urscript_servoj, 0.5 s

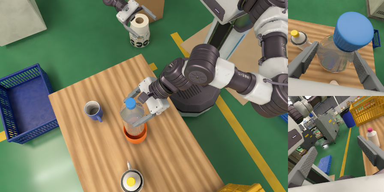R joints 46 49 -45 102 -59 51 -122, 412 -79 305, -31 95 -7, 91 27 -30, 104. L joints 97 52 -80 104 -71 -24 -50, 660 277 358, 70 -7 -71, -10 -100 0, 84. Torso joints 712. Camera 719 476 996, -18 -34 -92, -88 47 0
servoj([0.8027, 0.8557, -0.7886, 1.7722, -1.0230, 0.8937, -2.1355]) # right
rq_move(0) # right
servoj([1.6874, 0.9119, -1.3891, 1.8124, -1.2454, -0.4202, -0.8683]) # left
rq_move(50) # left
set_torso([0.712])

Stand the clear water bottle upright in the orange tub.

servoj([0.8017, 0.8564, -0.7880, 1.7735, -1.0224, 0.8936, -2.1354]) # right
servoj([1.5825, 0.9350, -1.4082, 1.8352, -1.1379, -0.4945, -0.9150]) # left
rq_move(89) # left
